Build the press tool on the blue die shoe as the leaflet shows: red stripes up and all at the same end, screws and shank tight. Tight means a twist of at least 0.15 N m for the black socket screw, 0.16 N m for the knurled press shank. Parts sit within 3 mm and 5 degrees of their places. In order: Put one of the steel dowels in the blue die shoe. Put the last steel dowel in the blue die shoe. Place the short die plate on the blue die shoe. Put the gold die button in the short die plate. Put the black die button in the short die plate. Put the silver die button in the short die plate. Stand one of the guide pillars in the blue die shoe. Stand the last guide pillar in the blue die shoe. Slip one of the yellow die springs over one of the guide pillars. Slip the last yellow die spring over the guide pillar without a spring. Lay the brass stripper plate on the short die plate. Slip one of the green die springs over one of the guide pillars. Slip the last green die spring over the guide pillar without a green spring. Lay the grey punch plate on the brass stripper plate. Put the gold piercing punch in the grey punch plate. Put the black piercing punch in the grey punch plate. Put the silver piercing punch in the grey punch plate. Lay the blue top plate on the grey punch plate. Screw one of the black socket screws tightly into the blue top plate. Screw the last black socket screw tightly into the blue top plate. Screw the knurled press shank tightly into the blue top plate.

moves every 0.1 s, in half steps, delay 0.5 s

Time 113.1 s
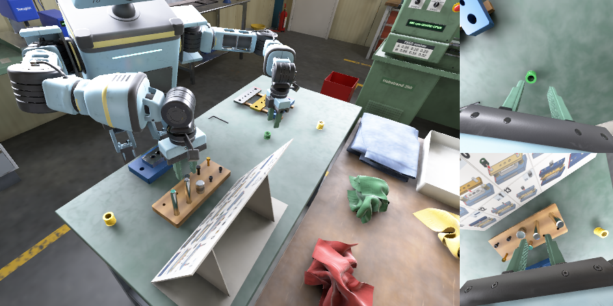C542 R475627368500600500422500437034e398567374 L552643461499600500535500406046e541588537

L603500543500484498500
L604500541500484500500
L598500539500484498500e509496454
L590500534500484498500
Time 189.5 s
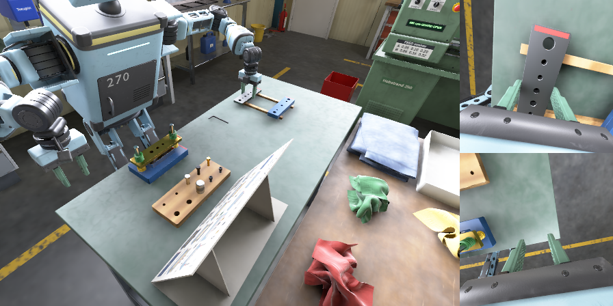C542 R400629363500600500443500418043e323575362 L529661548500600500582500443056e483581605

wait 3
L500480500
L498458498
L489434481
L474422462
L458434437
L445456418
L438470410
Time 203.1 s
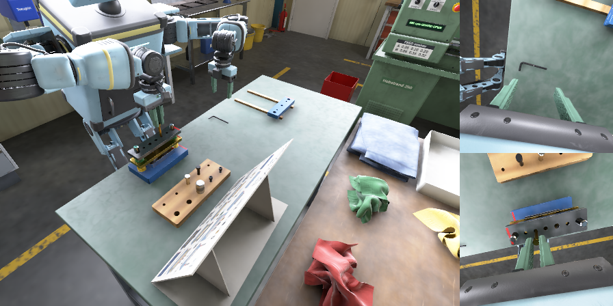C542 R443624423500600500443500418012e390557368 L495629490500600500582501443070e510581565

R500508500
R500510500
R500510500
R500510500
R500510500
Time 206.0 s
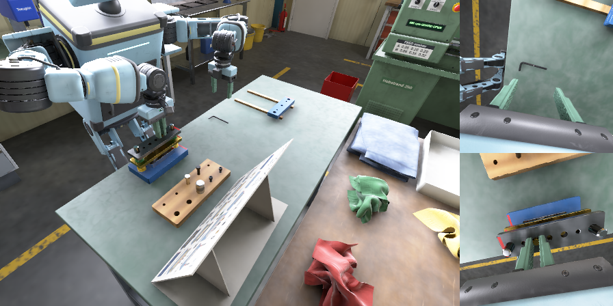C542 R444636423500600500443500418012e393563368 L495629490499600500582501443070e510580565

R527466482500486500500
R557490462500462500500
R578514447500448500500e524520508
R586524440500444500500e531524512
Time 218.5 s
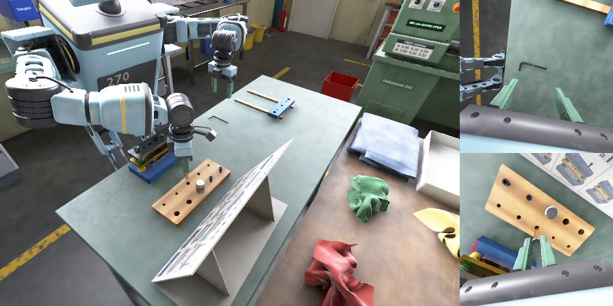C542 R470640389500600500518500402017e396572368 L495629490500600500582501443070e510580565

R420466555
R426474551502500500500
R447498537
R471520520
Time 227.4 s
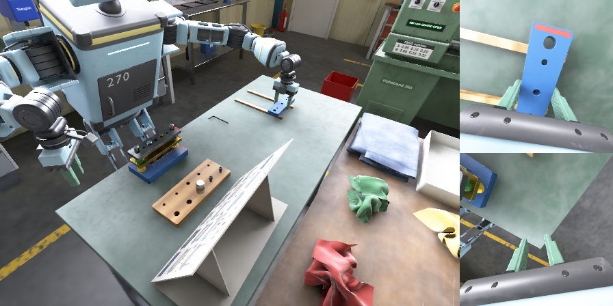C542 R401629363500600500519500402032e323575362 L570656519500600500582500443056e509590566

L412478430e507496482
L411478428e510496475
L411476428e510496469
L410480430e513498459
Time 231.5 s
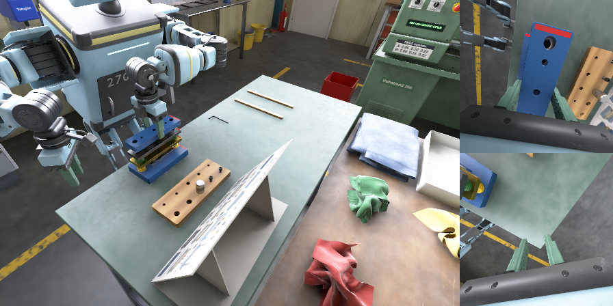C542 R400629363500600500519500402032e323574362 L440630417500600500582500443056e487580478

hold
hold
hold
L500504500
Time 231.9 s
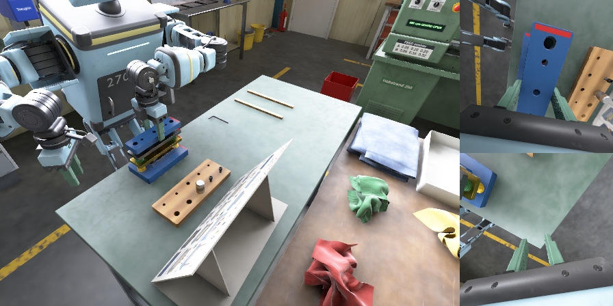C542 R400629363500600500519500402032e323574362 L440632417500600500582500443056e487581478

L500510500
L500510500
L500508500
hold
hold
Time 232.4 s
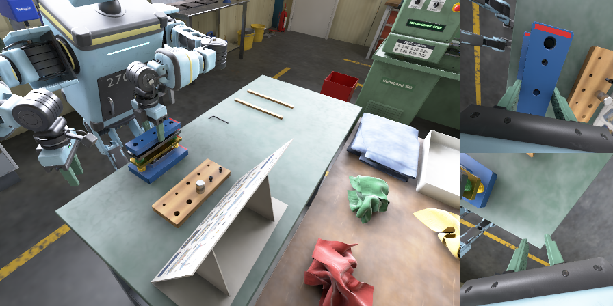C542 R400629363500600500519500402032e323574362 L439633417500600500582500443056e487581478

hold
R500500500500500502496 L498500500500498500514
hold
L500500500500500500500
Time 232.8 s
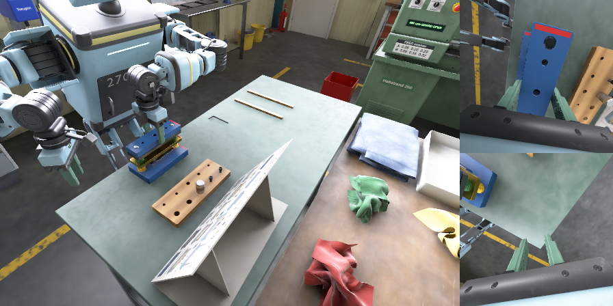C542 R400629363500600500519500402032e323574362 L439636417500600500582500443056e487583478

hold
R514502507500492500500 L500490500
R539504517500478498500 L500470500
R566508526500460498500 L509456513
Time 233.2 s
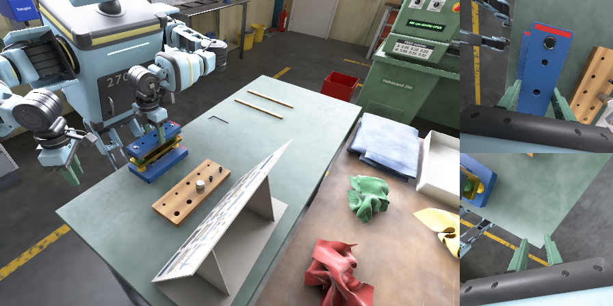C542 R400629363500600500519500402028e323574362 L439636417500600500583500444060e487583478

R590514536500444500500 L524454532
R605516543500436500500 L543464553e545476547
R609516545500434500500 L557482572
R609516545500434500500 L565494584
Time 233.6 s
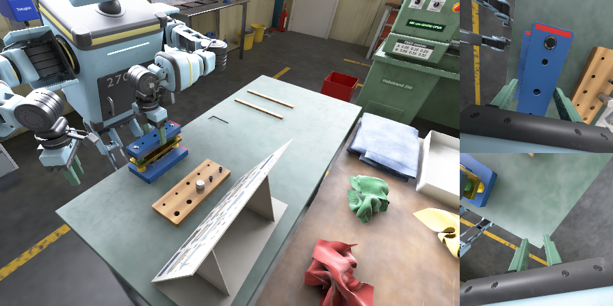C542 R401630363499600500521500402028e325574362 L439635417500600500583500444070e487583478

R607516543500434500500 L564500586
R606514541500434498500 L566498587
R606514541500434498500e609502523 L566498587e548498599
R607514543500434498500e610502531 L566498587
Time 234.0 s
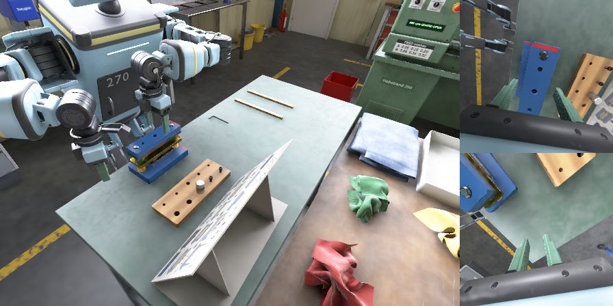C542 R419632370499600500556501417028e344570357 L444626423500600500583500444070e492578484

R607514543500434498500 L566498587
R605516543500434498500 L566498587
R605516543500434498500 L564496586502502500500
R605516543498434500500 L564498586
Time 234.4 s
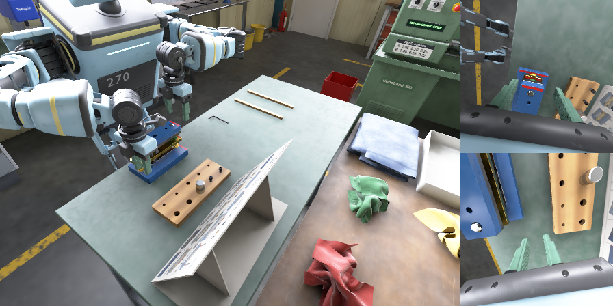C542 R442636380499600500589501454028e370570358 L458625442500600500583500444070e505579503

R605516543498434500500 L566498587
R598518541500438498500 L567500585e491498612
R584518534500444498500 L563500580e485496611
R561520522498460498500 L550508565
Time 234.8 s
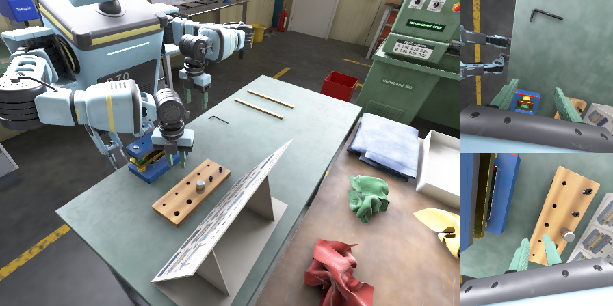C542 R466639389499600500600501503028e393572367 L473625461500600500583500444070e513579527

R531526510498482498500 L531526540
R512524499 L515528517
L504516504
R500502498
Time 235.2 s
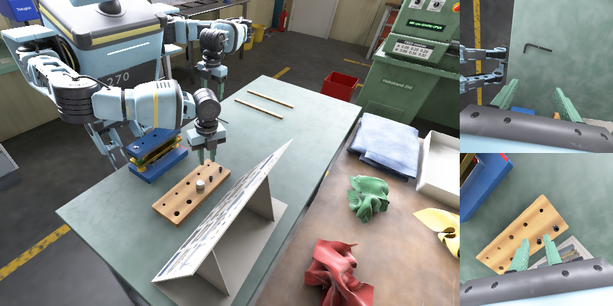C542 R488643399499600500587501550028e414578382 L487625480500600500582500443070e513580552

R500500500500500500500
hold
hold
R500516500
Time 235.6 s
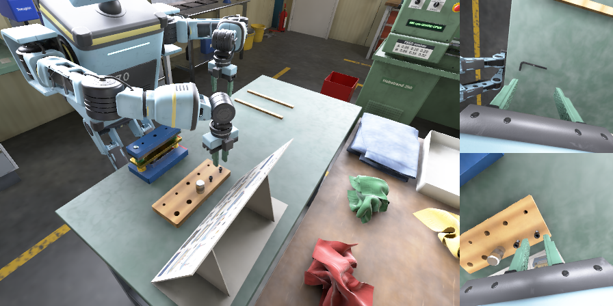C542 R497648402500600500576500565028e422582391 L495629490499600500582501443070e510582565

R500530502
R500534502
R500526500
R500516500
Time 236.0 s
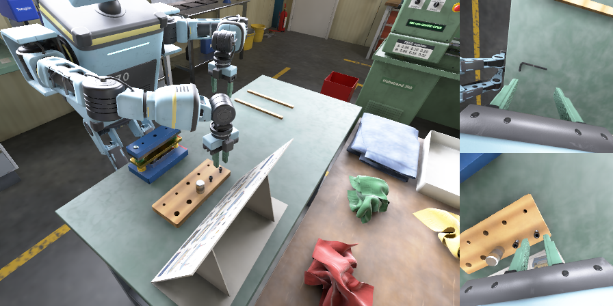C542 R497648402500600500576500565028e422582391 L495629490500600500582501443070e510582565

hold
hold
hold
R500500500500500500472
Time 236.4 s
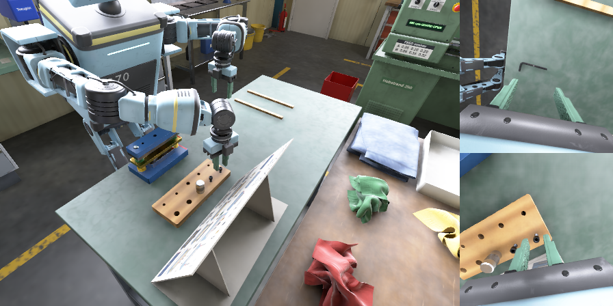C542 R497653402500600500576500565028e422585392 L495629490500600500582500443070e510582565

hold
hold
hold
hold
hold
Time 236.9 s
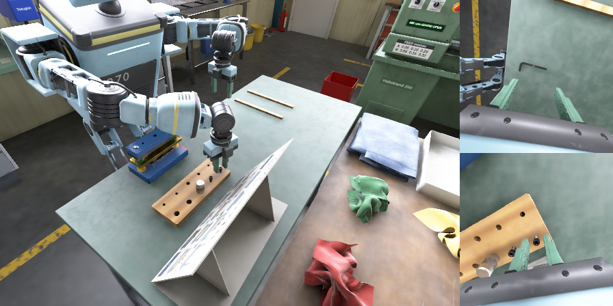C542 R497655402500600500576500565028e422586392 L495629490500600500582500443070e510582565

R500480500
R498460500
R492440503500498500500
R481432513500490502500
R458430523500464502500
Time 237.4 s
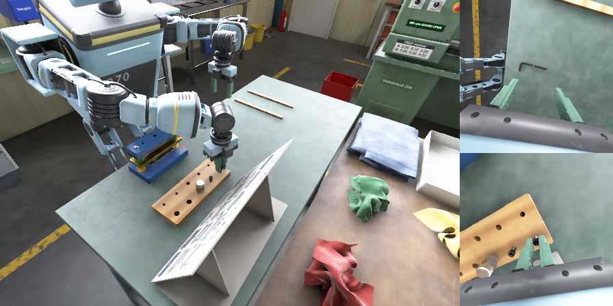C542 R497655402500600500576500565012e422586392 L495629490500600500582500443070e510582565

R434440534502438502500e455454451
R417448541502426500500
R409450544502424502500
R409452546502422502500
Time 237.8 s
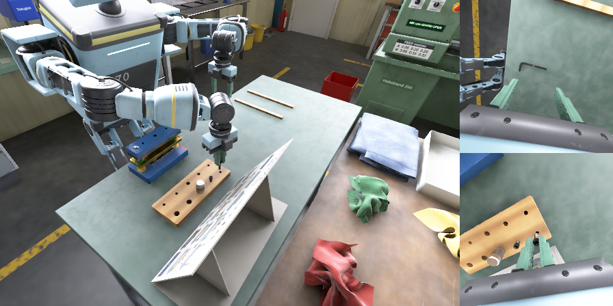C542 R495644403500600499574500567012e420580389 L495629490500600500582500443070e510582565

R409454548502422502500
R409454548500422502500
R409454548500424502500e467474482
R415460544500426504500e471472486
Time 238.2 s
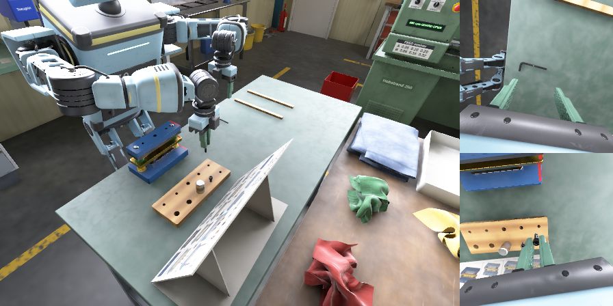C542 R479631411500600499532500595012e410571378 L495629490500600500582500443070e510582565

R425472539502432504500
R448498529502454502500
R473522516502478502500
R490530505500492502500
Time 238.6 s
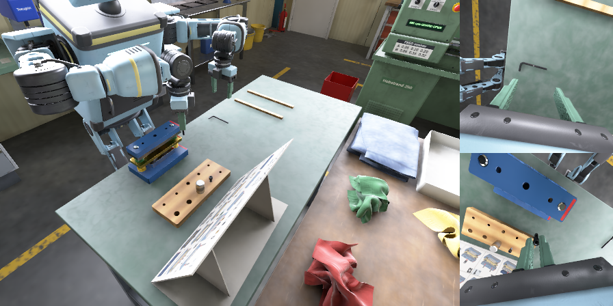C542 R462622420500600499481501598012e402567373 L495629490500600500582501443070e510582565

R498524502500498500500
R500512502
R498504500
hold
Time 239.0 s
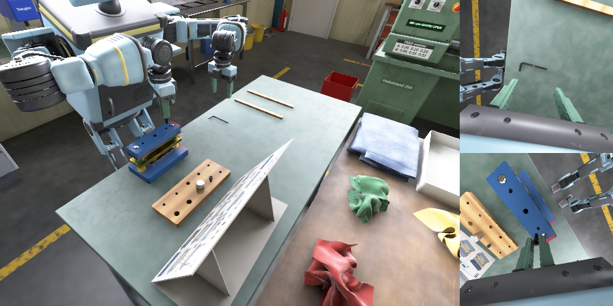C542 R448619427499600499444500583012e397563370 L495629490500600500582500443070e510582565

hold
hold
hold
R500502502
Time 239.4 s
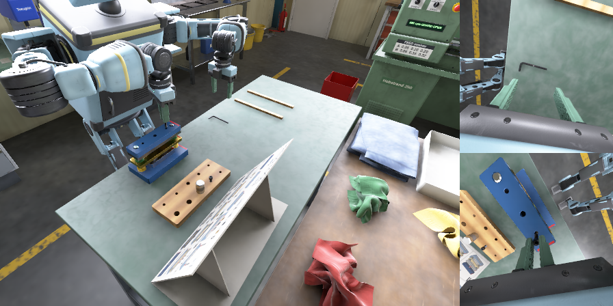C542 R448623428499600500442500582012e398566370 L495629490500600500582500443070e510582565

R500504502
R500506500
R500508500
R500510500
R500510500
R500510500
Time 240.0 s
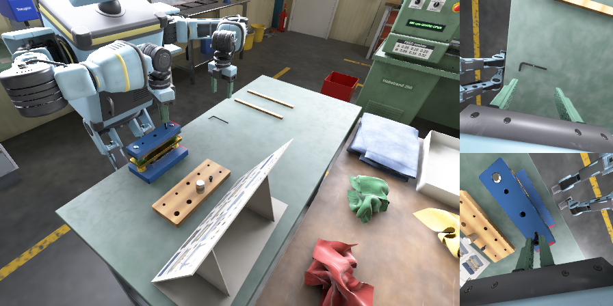C542 R447623428499600500442500582012e397566370 L495629490500600500582500443070e510582565

R500510500
R500510500
R500510500
R500510500
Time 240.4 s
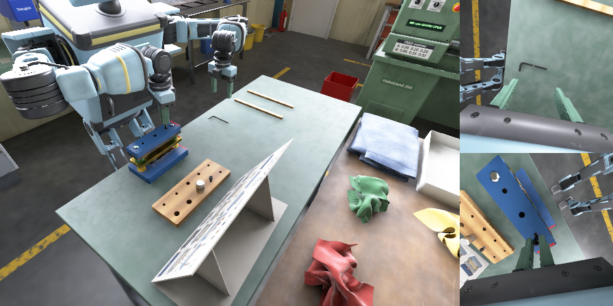C542 R447625428499600500442500582012e398567370 L495629490500600500582500443070e510582565

R500510500
R500510500
R500510500
R500508500
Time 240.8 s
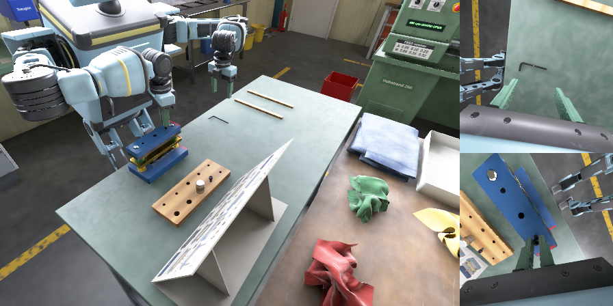C542 R447628428499600500442500582012e398569370 L495629490500600500582500443070e510582565

hold
R500502500
hold
hold
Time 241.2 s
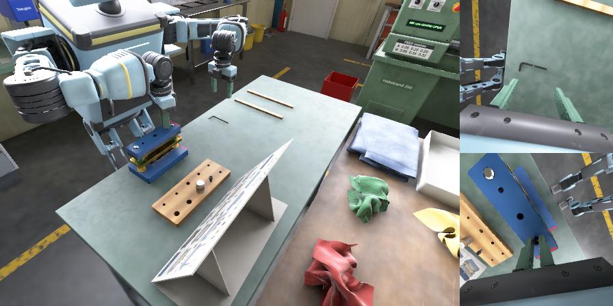C542 R447630428499600500442500582012e398570370 L495629490500600500582500443070e510582565

R500500500500548500500e500490502
R500500500500598500500
R500502500500616500500
R502502500500616500500
R502502500500616500500e500486502
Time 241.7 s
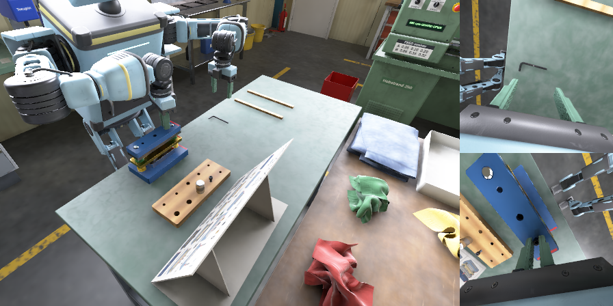C542 R447631428499600500442500582012e398571370 L495629490500600500582500443070e510582565

R502502500500614500500
R502502500500616500500
R502502500500616500500
R502502500500616500500e498486502
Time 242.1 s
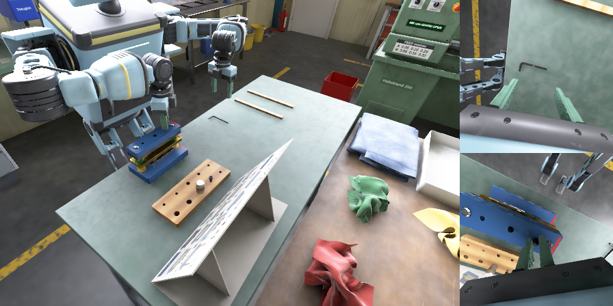C542 R447631428499600500507500600012e398569370 L495629490500600500582500443070e510582565

R502502500500616500500
R502502500500616500500
R500502500500616500500e500484504
R500502500500616500500
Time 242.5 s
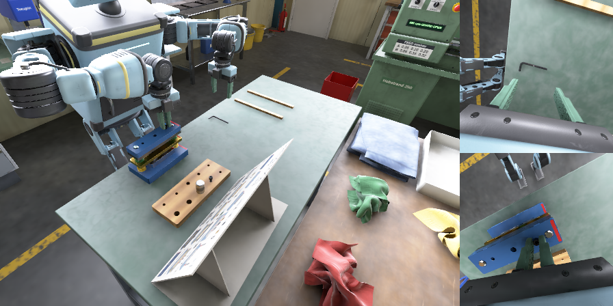C542 R447631428499600501581500559012e397567370 L495629490500600500582500443070e510582565

R500502500500616500500
R500502500500616500500
R500502500500616500500e502482506
R502502500500616500500
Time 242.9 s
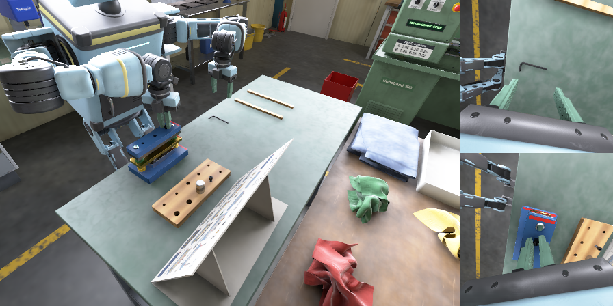C542 R447631429500600501597500476012e397565370 L495629490500600500582500443070e510582565

R502502500500616500500
R500502500500616500500
R500502500500616500500e503482508
R500502500500616500500
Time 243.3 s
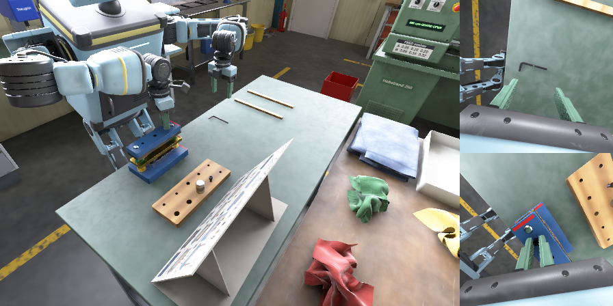C542 R447631429501600501544500410012e397562371 L495629490500600500582500443070e510582565

R500502500500616500500
R500502500500616500500e503480510
R500502500500616500500
R500502500500616500500
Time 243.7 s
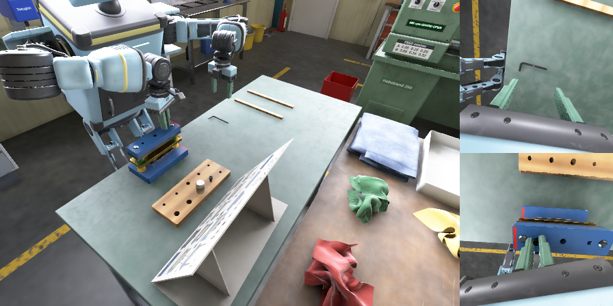C542 R448631429501600500460500409012e397558372 L495629490500600500582500443070e510582565

R500502500500608500500
R500502500500568500500
R500502500500524500500
hold
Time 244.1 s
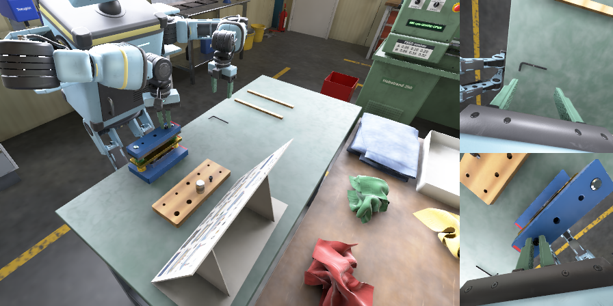C542 R448631428500600499401500483012e398553374 L495629490500600500582500443070e510582565

hold
R500502500500450500514e500504498
R502502500500402500507
R502500500500384500500
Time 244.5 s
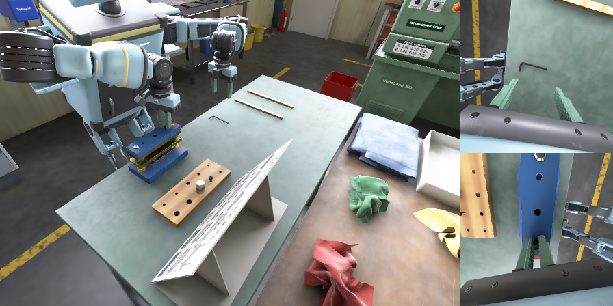C542 R448631428500600499406500534012e398551375 L495629490500600500582500443070e510582565

R500498500500382500500
R500500500500382500500e497514492
R500500500500384500500
R500500500500382500500
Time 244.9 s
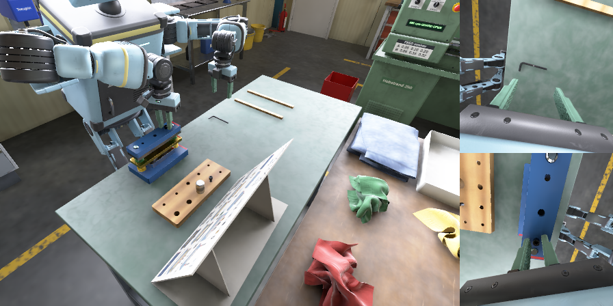C542 R448631428500600499401500510026e398552375 L495629490500600500582501443070e510582565

R500500500500382500500e497518492
R500500500500384500500
R500500500500384500500e498512496
R500500500500382500500
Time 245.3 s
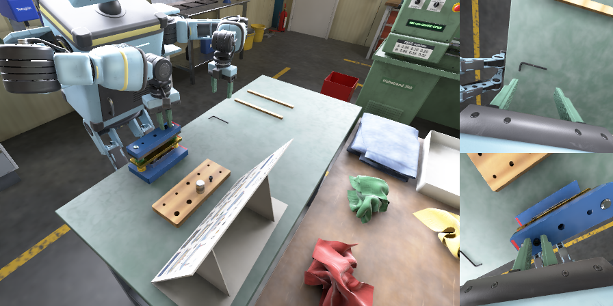C542 R448631428501600499429500430019e398556373 L495629490500600500582500443070e510582565

R500500500500382500500
R500500500500384500500e498510496
R502500500500384500500
R500500500500384500500
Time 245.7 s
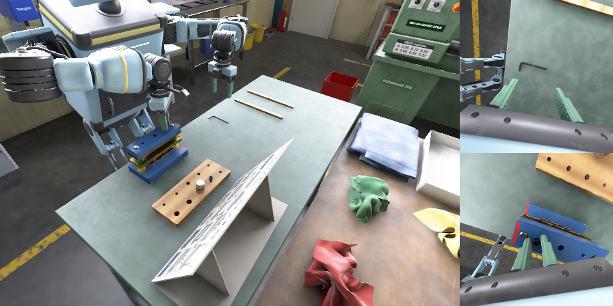C542 R447631429501600500519500402019e397560371 L495629490500600500582500443070e510582565

R498500500500382500500
R500500500500382500500e502512498
R500502500500382502500
R500500502500384500500e502506500
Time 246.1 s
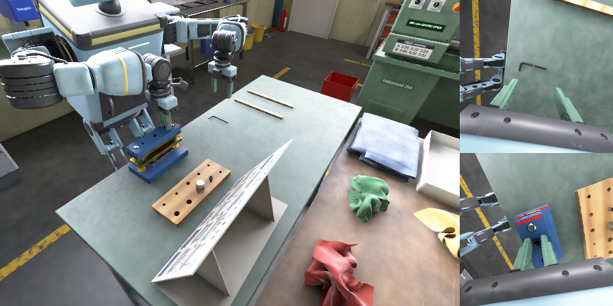C542 R447631429501600501582500443019e397562370 L495629490500600500582501443070e510582565

R500498502500384500500
R500500500500382500500
R500502498500382500500
R500500498500384500500e502506500
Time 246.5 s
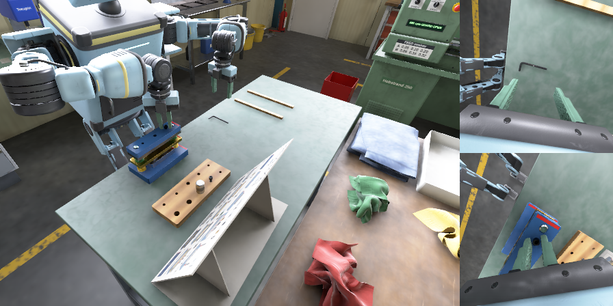C542 R447631428500600501596500528019e397566370 L495629490500600500582501443070e510582565

R498500500500384500500
R500500500500382500500
R500500500500390500500e504504502
R500500500500432500500
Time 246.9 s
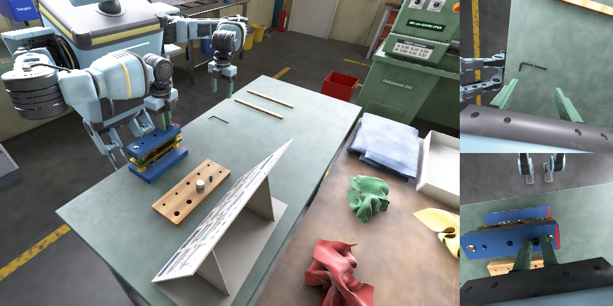C542 R447631428499600501539500592019e398568370 L495629490500600500582500443070e510582565

hold
hold
hold
R500500500500548500481
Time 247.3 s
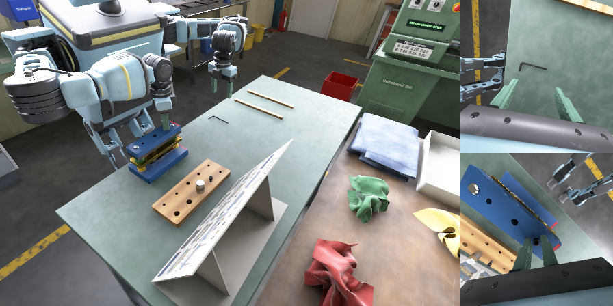C542 R447631428499600500455500589019e398570370 L495629490500600500582500443070e510582565

R500498500500598500500
R502498500500616500500
R502500500500616500500e500488502
R500500500500618500500
